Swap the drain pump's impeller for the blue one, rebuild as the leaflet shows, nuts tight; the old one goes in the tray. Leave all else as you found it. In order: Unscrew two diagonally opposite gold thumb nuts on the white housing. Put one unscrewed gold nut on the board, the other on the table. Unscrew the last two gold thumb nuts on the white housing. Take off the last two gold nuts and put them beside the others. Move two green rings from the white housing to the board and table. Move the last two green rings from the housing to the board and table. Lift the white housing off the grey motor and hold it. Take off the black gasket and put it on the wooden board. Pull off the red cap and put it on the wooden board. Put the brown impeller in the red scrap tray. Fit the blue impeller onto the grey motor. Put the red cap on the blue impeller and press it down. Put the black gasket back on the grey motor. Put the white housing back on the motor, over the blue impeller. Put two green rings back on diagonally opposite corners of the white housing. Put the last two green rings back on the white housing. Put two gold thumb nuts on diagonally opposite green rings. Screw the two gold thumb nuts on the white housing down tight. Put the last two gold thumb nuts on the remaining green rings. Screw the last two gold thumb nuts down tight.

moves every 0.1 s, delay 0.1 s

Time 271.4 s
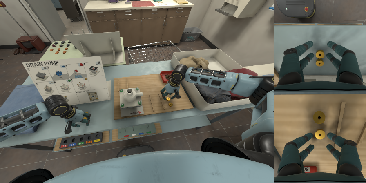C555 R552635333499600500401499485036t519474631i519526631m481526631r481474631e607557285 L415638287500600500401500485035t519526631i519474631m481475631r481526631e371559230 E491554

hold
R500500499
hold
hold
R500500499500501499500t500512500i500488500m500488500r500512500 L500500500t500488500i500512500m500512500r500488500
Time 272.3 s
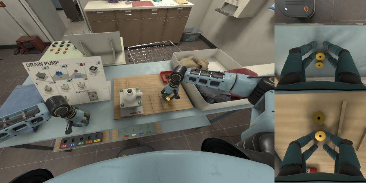C555 R552636333500600500401500486023t519481632i519520633m481514631r481486631e607558285 L415639288500600500401500485011t519513631i519485631m481481633r481519633e371560230 E491554

Rt500509495i500484492m500491494r500509494 Lt500497496i500508495m500514493r500486493
R501499500 L501498499t500494497i500510495m500516493r500484493
R501496499t500513496i500482494m500490496r500510496 L501496499m500515494r500485494
R501493499m500494498r500506498 L501493499501499500500
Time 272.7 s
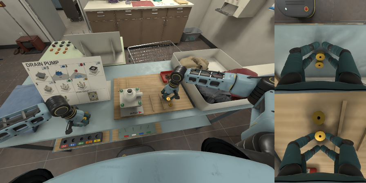C555 R552636332500600500401500486022t519481630i519519631m481507627r481493627e607558285 L415639287500600500401500485002t519511628i519492627m481482631r481519631e372560230 E491554

R500491499 L500491499i500501500
R500489500 L500489499
R500488500t500507498i500486495m500500501r500500501 L500488499500500500500
R500491499t500504499i500490497m500504502r500496502
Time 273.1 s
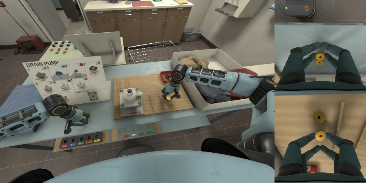C555 R552633333500600500401500486022t519482631i519520632m481506627r481494627e607557285 L415636288500600501401500484000t519510628i519494626m481482631r481519631e371559229 E491554

Ri500489497 L500495499
R500498499
L500499500
hold
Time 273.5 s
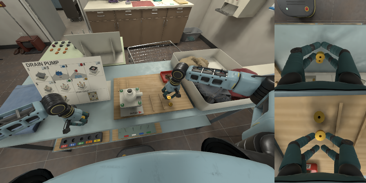C555 R552632333500600500401500486022t519481631i519520632m481510629r481490629e607556284 L415635287500600500401500485000t519510628i519494626m481482631r481519631e371558229 E491554

hold
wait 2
R500493499 L501492499
R499485499 L502483499
R494475500500499500500 L508473500500499500500
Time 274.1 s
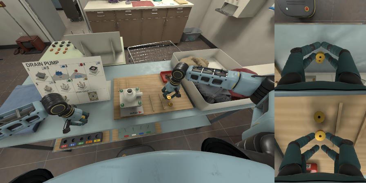C555 R552631333500600500401500486022t519481631i519520632m481510629r481490629e607556284 L415634288500600500401500485000t519510628i519494626m481482631r481519631e371558229 E491554

R488468501 L515466501
R477464503500498500500 L527462505500498500500
R467463504500498500500t500506498m500499499 L537461508500498500500e505501531
R458466506500497500500t500508498i500487496m500498499r500502499 L546464511500498500500
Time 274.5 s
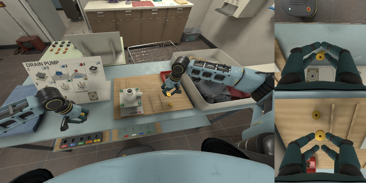C555 R548621333500600500401500485022t519481631i519520632m481510629r481490629e606554286 L420624289500600501401500484000t519510628i519494626m481482631r481519631e371557231 E491554

R453470508500497501500 L552467512500498500500
R449475508500497501500e465492529 L556472511499498500500
R447479507500497501500e460492529 L559475510500497499500
R444482506500497500500e456491528 L560479511500497499500
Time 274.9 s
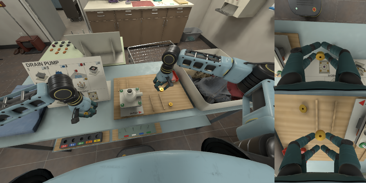C555 R533611336500600500402500481022t519481631i519519632m481508628r481491628e597552295 L437612292500600500402500481000t519510628i519494626m481482631r481519631e376559247 E491554

R443485506500497500500 L560482512500497499500
R443488506501497500500i500487495m500499499r500501499 L560487512500498500500
R446492507501497501500t500509497i500485495m500497499r500503499 L560490512500498500500
R451497506501497501500t500510496i500483494m500496498r500504498 L556495511500498499500e544500539
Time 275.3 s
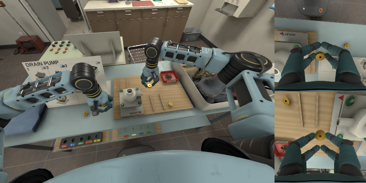C555 R513605338500600499402500478022t519481631i519519632m481508628r481492628e581549304 L457605297500600500403500477000t519510628i519494626m481482631r481519631e389561267 E491554

R459502504501497501500t500511496i500482493m500495498r500505498 L548500510501497499500
R472508502t500512496i500481493m500495498r500505498 L534507507
R484512500t500511496 L520513504
R494512500 L509514501501499499500
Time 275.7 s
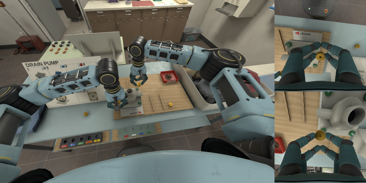C555 R498605340500600500403500475021t519482631i519519631m481506627r481493627e567549307 L474605300499600500403499475000t519510628i519494626m481482631r481519631e403561279 E491554

R498510499t500509497i500484494m500498499r500502499 L503512500
R500506499t500506498i500489496m500502501r500497501 L501508499
Rt500505499i500490497m500504502r500496502
hold
